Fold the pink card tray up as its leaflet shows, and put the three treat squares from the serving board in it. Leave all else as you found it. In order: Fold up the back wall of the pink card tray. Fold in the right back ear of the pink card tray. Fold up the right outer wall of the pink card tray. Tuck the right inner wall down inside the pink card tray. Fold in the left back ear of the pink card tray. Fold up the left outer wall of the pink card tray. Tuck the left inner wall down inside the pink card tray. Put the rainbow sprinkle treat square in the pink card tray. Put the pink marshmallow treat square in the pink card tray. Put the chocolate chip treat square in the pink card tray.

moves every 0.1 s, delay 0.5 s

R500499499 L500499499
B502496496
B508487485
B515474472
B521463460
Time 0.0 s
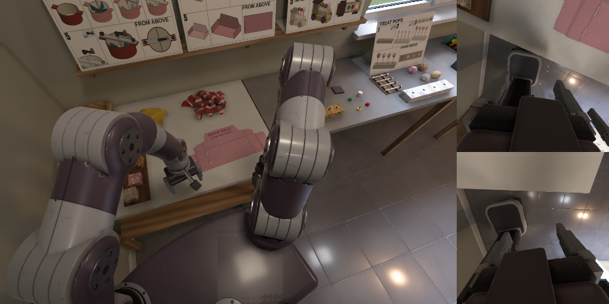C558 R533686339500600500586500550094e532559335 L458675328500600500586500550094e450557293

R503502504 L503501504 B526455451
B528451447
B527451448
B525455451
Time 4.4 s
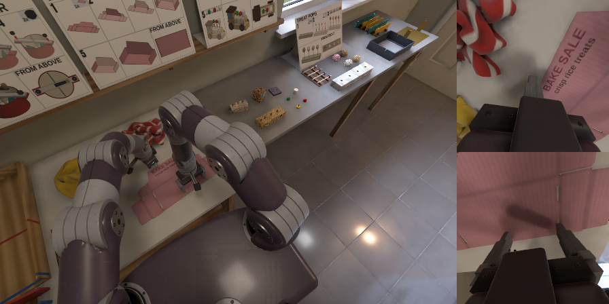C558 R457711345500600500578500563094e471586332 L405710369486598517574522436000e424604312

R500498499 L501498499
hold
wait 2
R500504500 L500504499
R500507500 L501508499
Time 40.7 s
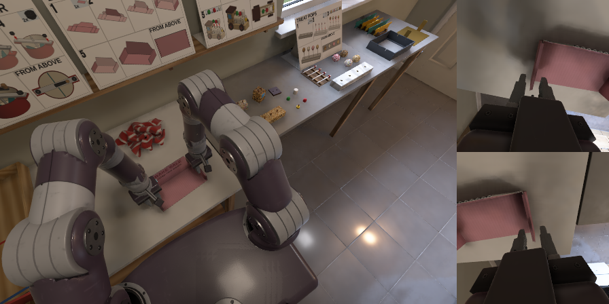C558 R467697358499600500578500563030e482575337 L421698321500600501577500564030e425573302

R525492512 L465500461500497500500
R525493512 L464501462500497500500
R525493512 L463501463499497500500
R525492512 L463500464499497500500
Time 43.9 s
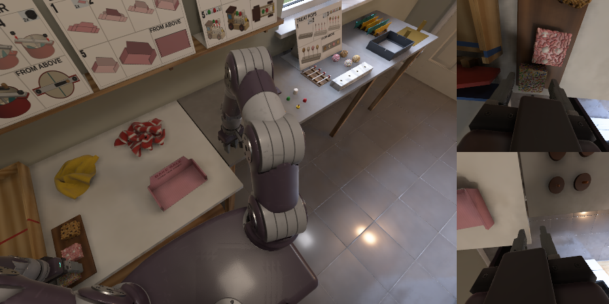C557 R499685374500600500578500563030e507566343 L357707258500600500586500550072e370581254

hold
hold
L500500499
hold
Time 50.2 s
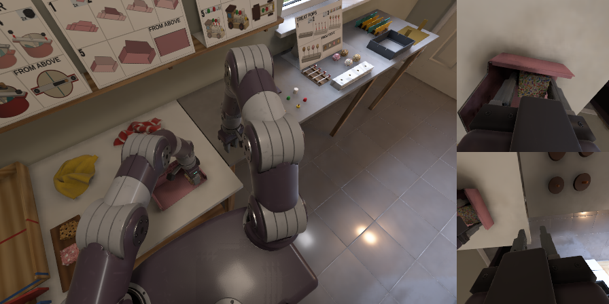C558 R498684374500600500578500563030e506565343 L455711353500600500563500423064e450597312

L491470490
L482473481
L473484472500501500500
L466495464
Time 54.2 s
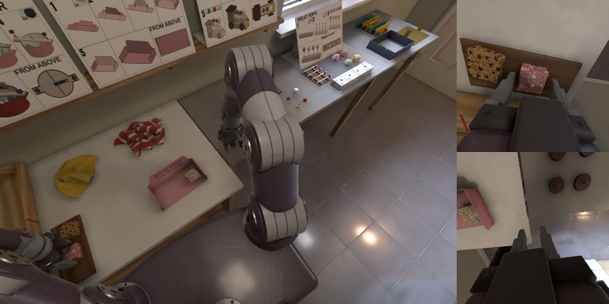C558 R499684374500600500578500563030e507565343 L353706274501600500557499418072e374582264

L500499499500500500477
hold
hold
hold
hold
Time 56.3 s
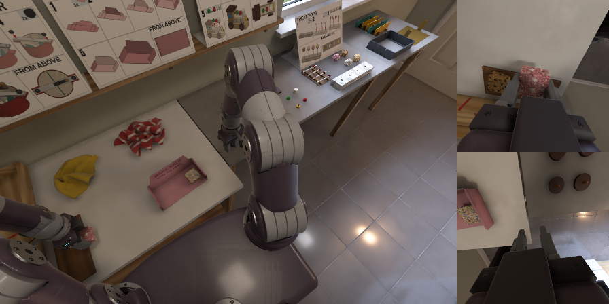C558 R499684374500600500578500563030e507565343 L372693287499600500559500419052e387569273

L543500528
L543500529500499499500
L543500529
L541500530501499499500
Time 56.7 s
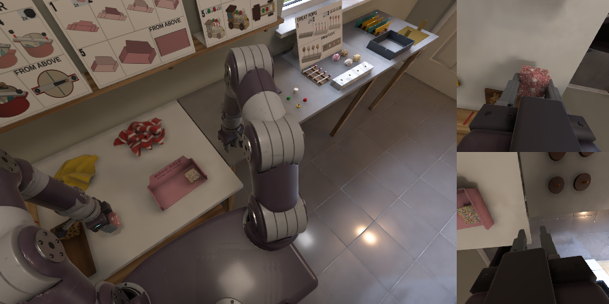C558 R499684374500600500578500563030e507565343 L388693298499600499560500420052e399568285

L540500532
L538502534
L537504535500499499500
L538504535
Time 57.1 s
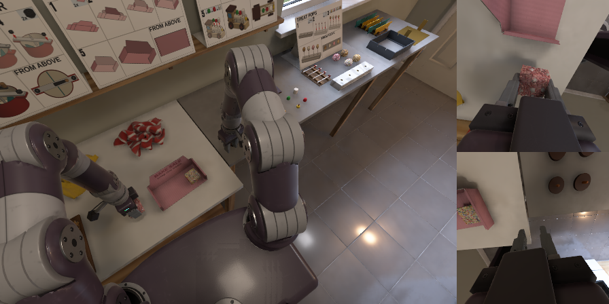C558 R499684374500600500578500563030e506565343 L409693313500600499561500421052e414568294

L537503533501499500500
L530502526
L522500518
L512500509501500499500
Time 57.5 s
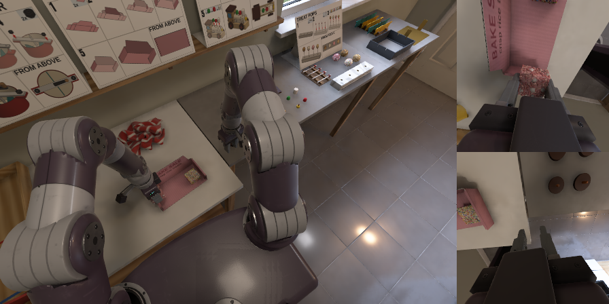C558 R499684374500600500578500563030e506565343 L424693325500600500562500422052e428571301

hold
hold
L500499499
L500501499
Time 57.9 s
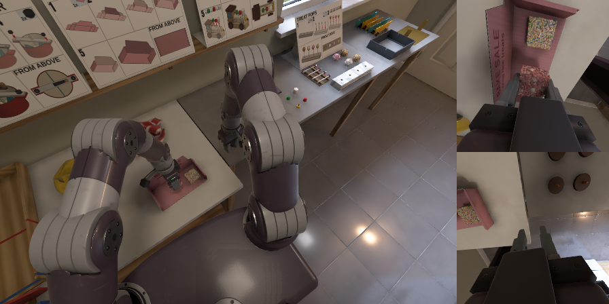C558 R498684374500600500578500563030e506565342 L440695340499600499563500423052e439576305

L498513498
L496525496
L497529497
L498526500
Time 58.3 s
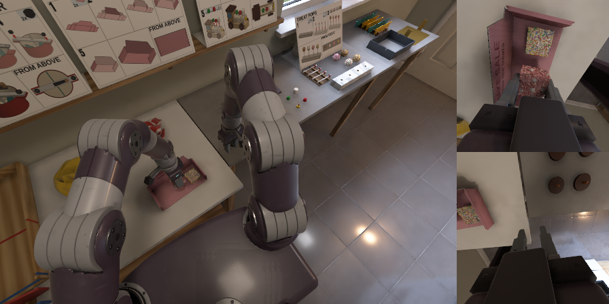C558 R499684374500600500578500563030e506565343 L442695342500600500563500423052e441578306

L499518500
L500510499
L500505498
L500502498500500500515
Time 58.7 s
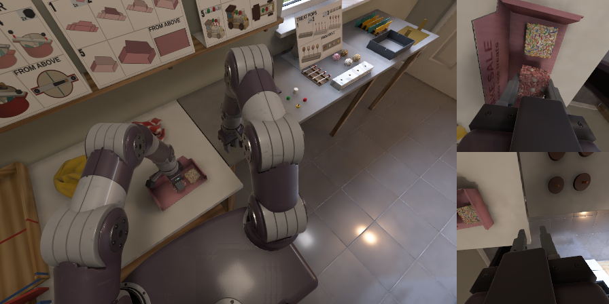C558 R499684374500600500578500563030e506565343 L441703341500600500563500423052e441583308

L499501499500500500512
hold
hold
hold
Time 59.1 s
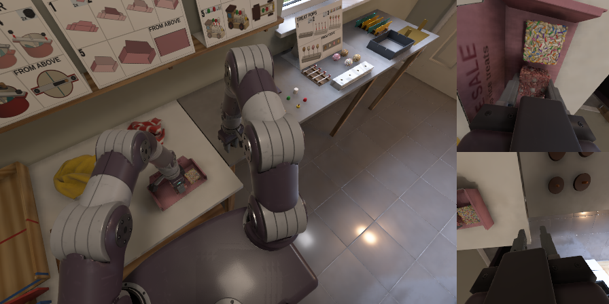C558 R499684374500600500578500563030e506565343 L441711341500600500563500423052e441590310

hold
L500492498
L500484499
L500477499
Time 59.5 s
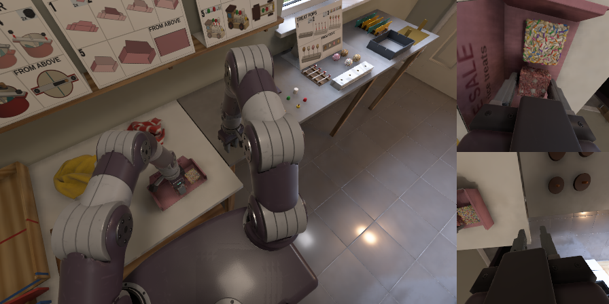C558 R499684374500600500578500563030e506565343 L441711341500600500563500423064e441591310

L498472497
L491470490500501500500
L483473483500502500500
L474484474500502500500
L467495467499503500500
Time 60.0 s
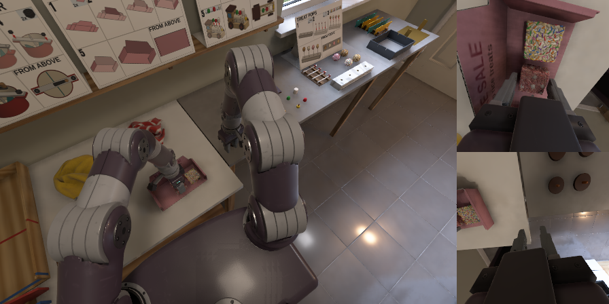C558 R499684374500600499578500563030e506565343 L441708341500600500563500423064e441588309

L463500464499503500500
L462500464499503500500
L461500468
L459501472500502501500
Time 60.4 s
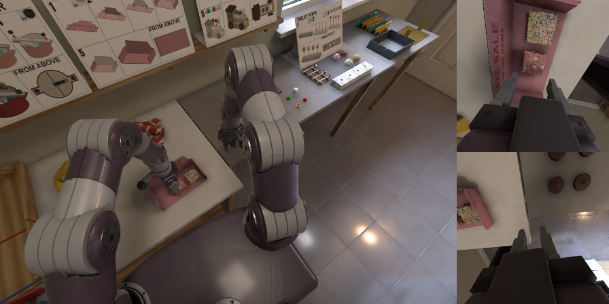C558 R498684374500600499578501563030e506565343 L436695336500600501562501421064e438576305

L455502477500503501500
L453503481499503500500
L451502483499503500500
L450502484500503501500
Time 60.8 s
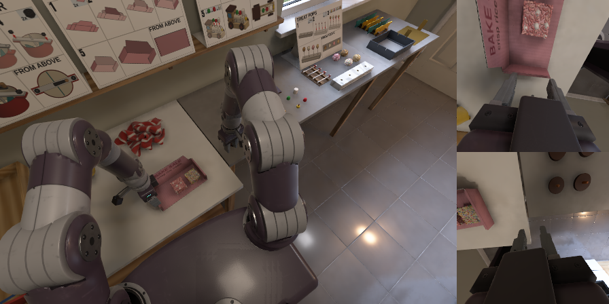C558 R499684374500600499578501563030e506565343 L420694322501600500558500419064e426571300

L450502484500503501500
L452501483500502501500
L453500482500502501500
L453501482500503501508
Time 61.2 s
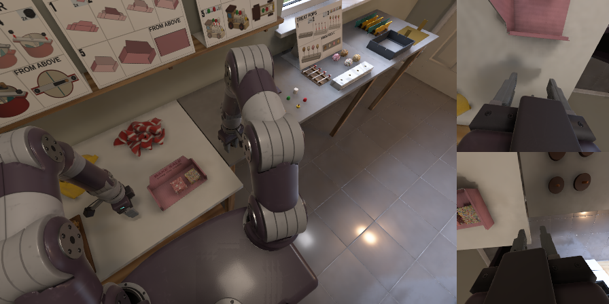C558 R499684374500600500578500563030e506565343 L400695313501600500555499416064e411571295

L453502484500503501500
L454501485499503502500
L454500484499503502500
L455500484500502501500
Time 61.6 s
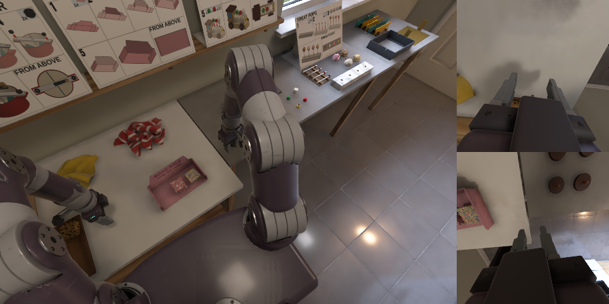C558 R499684374500600500578500563030e507565343 L378696306501600500551500414064e396574287

L463501486
L472501490500501501500
L485500495
L496499498
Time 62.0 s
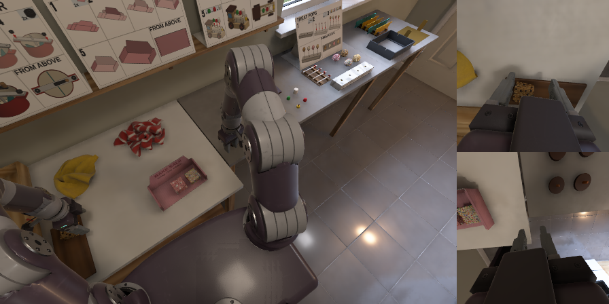C558 R499684374500600500578500563030e507565343 L358697300501600500547500412072e385577280

hold
hold
hold
hold
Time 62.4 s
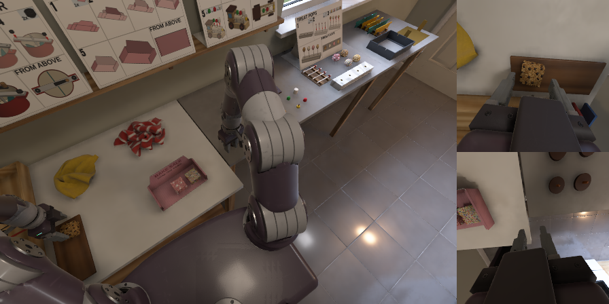C558 R499684374500600500578500563030e507565343 L343697295501600500545500411072e378582274

L501499500
L502499500
hold
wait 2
L500509500
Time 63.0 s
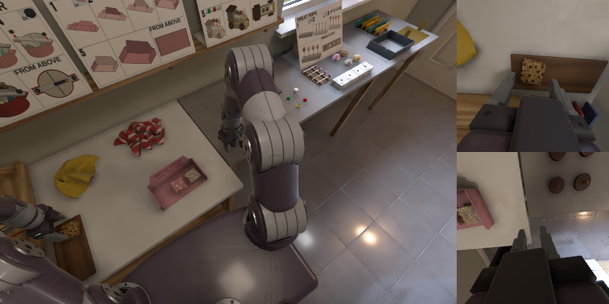C558 R499684374500600500578500563030e507565343 L343697294500600500545500411072e377583273

L499519500
L499523500
L500521500
L501514499
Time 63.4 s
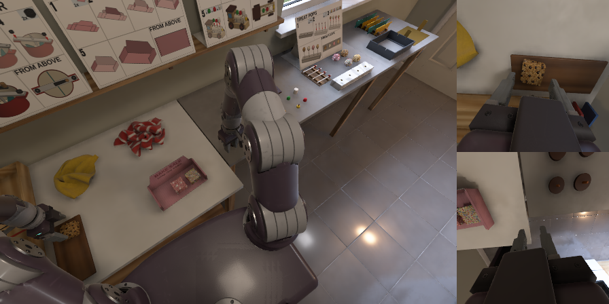C558 R499684374500600500578500563030e507565343 L343697295500600500545500411072e377583273

L502507499
L501502499
hold
hold
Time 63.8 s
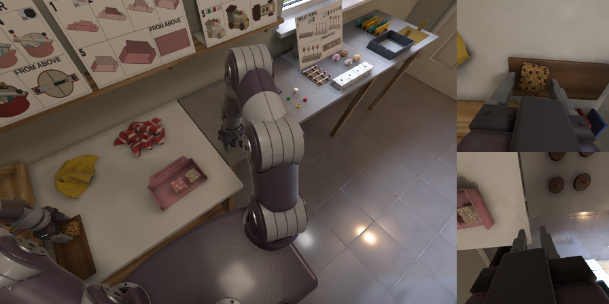C558 R499684374500600500578500563030e507565343 L343706295501600500545500411072e376589274

L501499499500500500477
hold
hold
hold
hold
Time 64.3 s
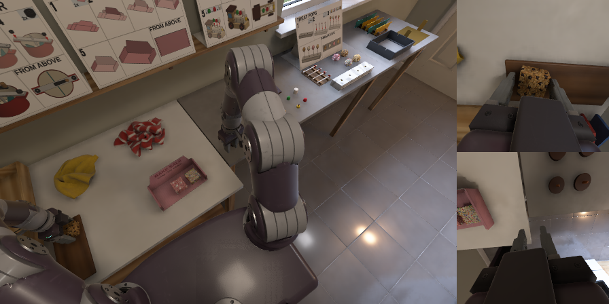C558 R499684374500600500578500563030e507565343 L343709295500600500545500411072e375593275

L501499500500500500496
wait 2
L501486499
L504472500
R501499499 L512464503500499500500
L522465508500498500500
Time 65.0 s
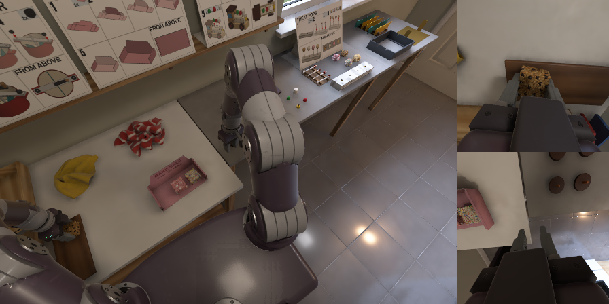C558 R499684374500600500578500563030e507565343 L343709295500600500545500411052e375593275

L535478514500497499500
L545493518500497499500
L548500519500497499500
L549501519500496499500
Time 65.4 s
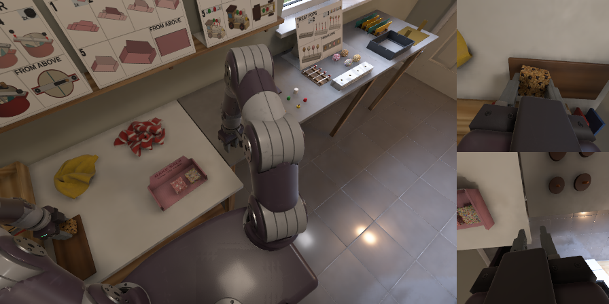C558 R499684374500600500578500563030e507565343 L344701295500600500546500411052e377587274

L551500519500496499500
L552499519500497499500
L552498520500497500500
L552498521500497500500
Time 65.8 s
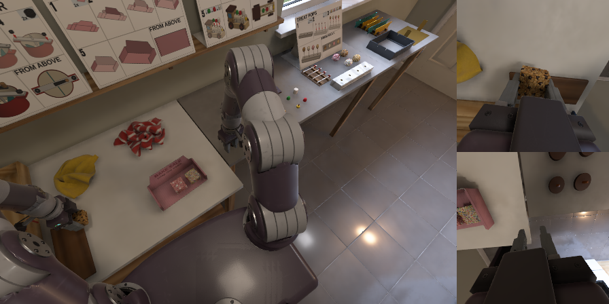C558 R499684374500600500578500563030e507565343 L360694302499600500550500413052e385576279

L551499519500497499500
L550499518501496499500
L549500518501496499500
L548502519501497499500
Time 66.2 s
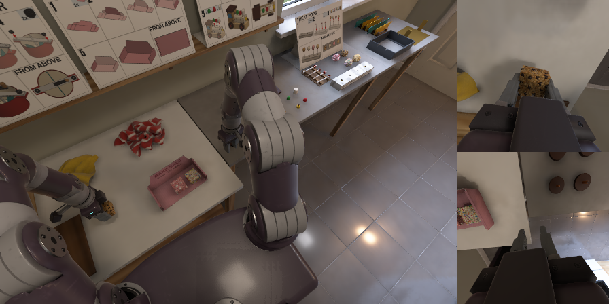C558 R499684374500600500578500563030e507565343 L382694310499600500554500416052e397573287

L548504521500497499500
L546504523500497499500
L537503519501498499500
L526503513
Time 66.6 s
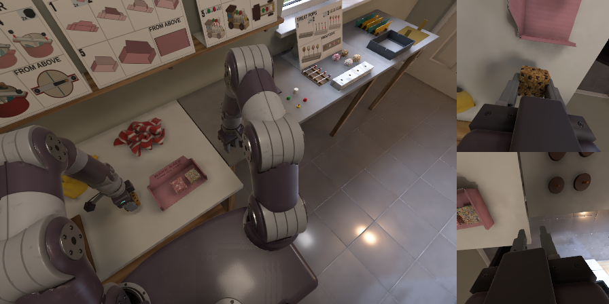C558 R499684374500600500578500563030e506565343 L404694319499600500559500419052e412571295

L514501507
L504500502500499499500
hold
hold
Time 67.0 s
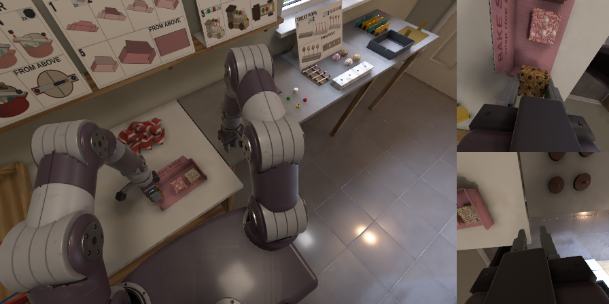C558 R499684374500600500578500563030e506565343 L424695328499600499563500422052e427573301

hold
hold
L500499498
hold
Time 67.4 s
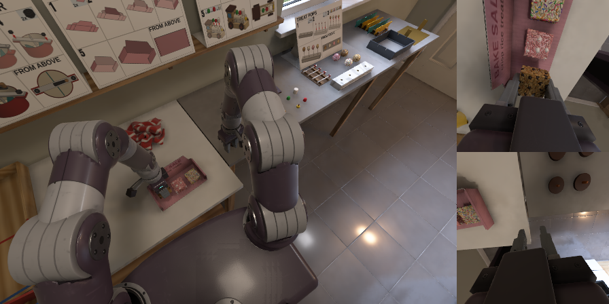C558 R498684374500600500578500563030e506565343 L429696331500600500564500423052e432575303

hold
L499499499
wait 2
L499512497
L498524497
L498527498
L499525499
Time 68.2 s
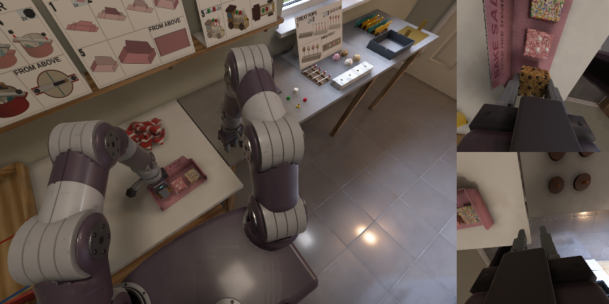C558 R499684374500600500578500563030e506565343 L429696331500600500564500423052e432575303

L500519499
L500511498
L500505498
L500501499501500500514
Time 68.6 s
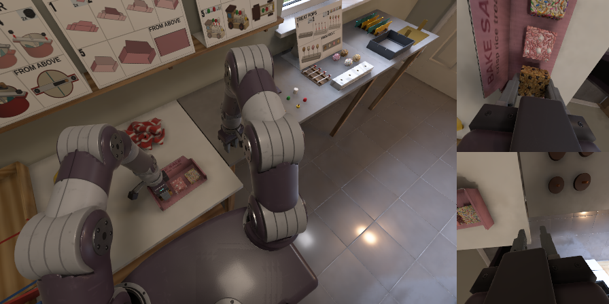C558 R499684374500600500578500563030e506565343 L428703331500600499564499423052e431580305

L500500500501500500512
hold
L500499499500500500500
hold
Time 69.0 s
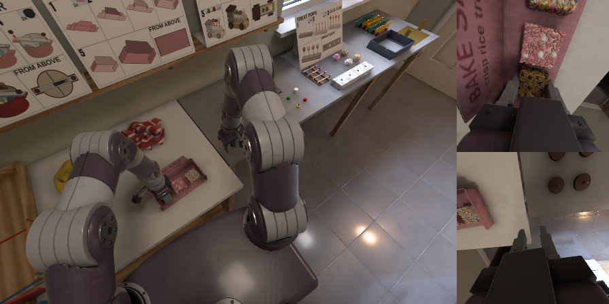C558 R499684374500600500578500563030e506565343 L428711330500600499564500423052e431587307

hold
hold
hold
hold
hold
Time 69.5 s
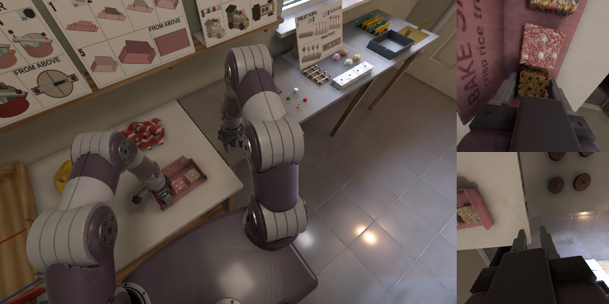C558 R499684374500600500578500563030e506565343 L428711331500600500563500423066e431588307

L500492499
L500483498
L500475498
L500469498
L498464494
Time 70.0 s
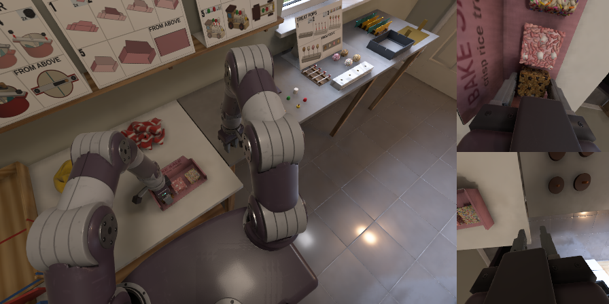C558 R499684374500600500578500563030e506565343 L429711331500600500563500423064e431588307

L494464489
L487473479
L481483469
L477487466
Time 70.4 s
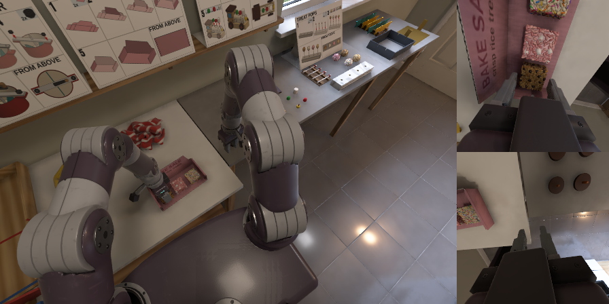C558 R499684374500600499578500563030e506565343 L429703330500600500563500423064e431582305

L475487466
L476487466
L478488466
L483491472
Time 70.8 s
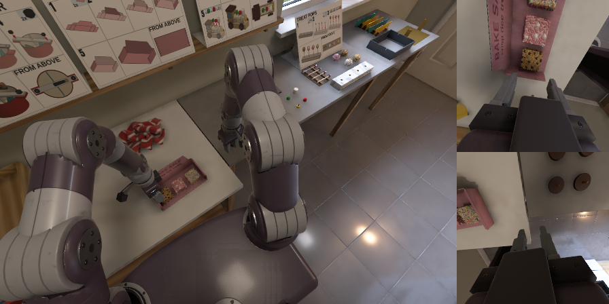C558 R498684374500600499578501563030e506565343 L424689324500600501563501423064e430568298

L488494481e489493492
L493496490e494496497
L498499496e498499500
Le500501501
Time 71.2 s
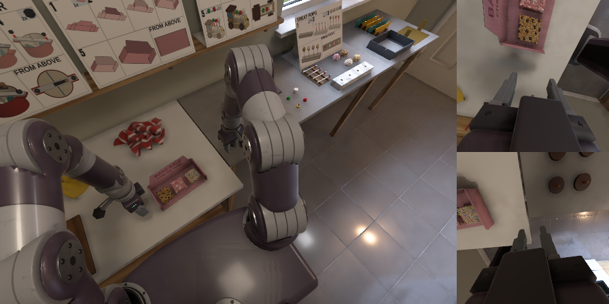C558 R499684374500600499578501563030e506565343 L414684310500600501563500423064e422561290

hold
hold
hold
hold
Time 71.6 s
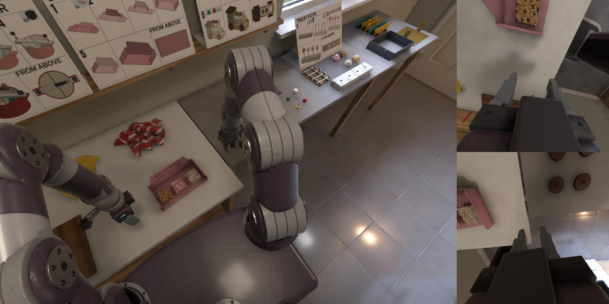C558 R499685374500600499578500563030e506565344 L410683303500600500563500423064e417558285

hold
hold
hold
hold
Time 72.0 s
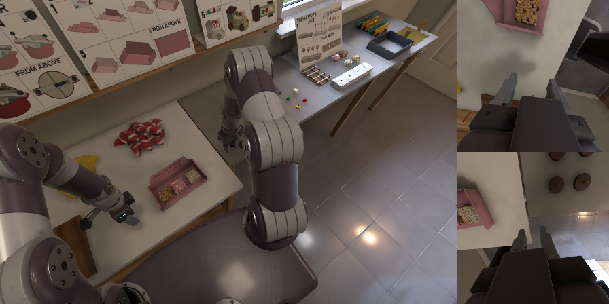C558 R499685374500600500578500563030e506566343 L410683303500600500563500423064e417558285

hold
hold
hold
hold
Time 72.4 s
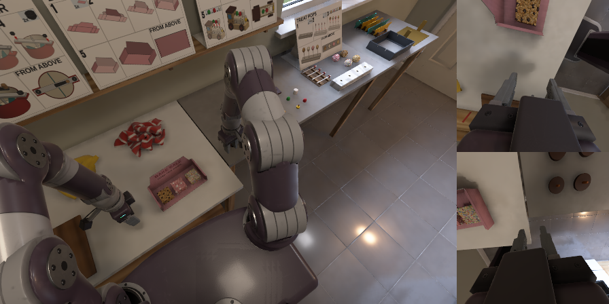C558 R499685374500600500578500563030e506566343 L410683303500600500563500423064e417558285

hold
hold
hold
hold
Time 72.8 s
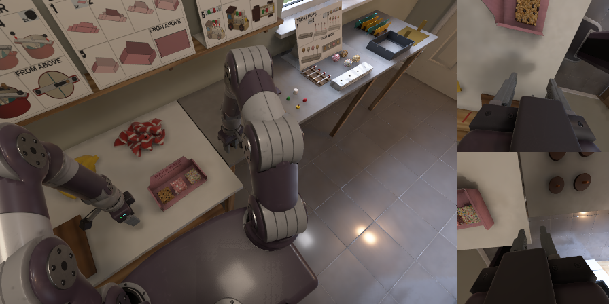C558 R499685374500600500578500563030e506566343 L410683303500600500563500423064e417558285

done
